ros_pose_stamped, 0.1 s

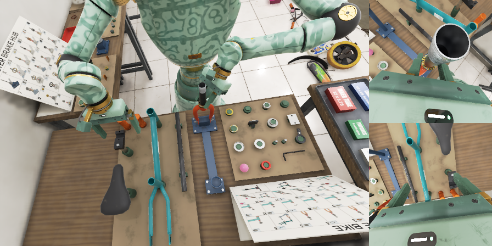R 503 -292 293, 26 0 -97, 1 -100 0, 110. L 381 0 210, 35 -54 -77, -84 -54 0, 39. Base. Camera 746 -36 787, -44 -7 -90, 10 99 -13
right_pose: {position: {x: 0.5028, y: -0.2921, z: 0.2932}, orientation: {x: 0.991, y: 0.003, z: 0.131, w: 0.000}}
right_gripper: {position: 0.1100}
left_pose: {position: {x: 0.3814, y: 0.0004, z: 0.2102}, orientation: {x: 0.824, y: -0.453, z: 0.300, w: 0.164}}
left_gripper: {position: 0.0386}
base: {forward: 0.0000, left: 0.0000, turn_left: 0.000}

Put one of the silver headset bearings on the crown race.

right_pose: {position: {x: 0.5028, y: -0.2920, z: 0.2931}, orientation: {x: 0.991, y: 0.003, z: 0.131, w: 0.000}}
left_pose: {position: {x: 0.3815, y: 0.0013, z: 0.2097}, orientation: {x: 0.824, y: -0.452, z: 0.300, w: 0.164}}
left_gripper: {position: 0.0536}
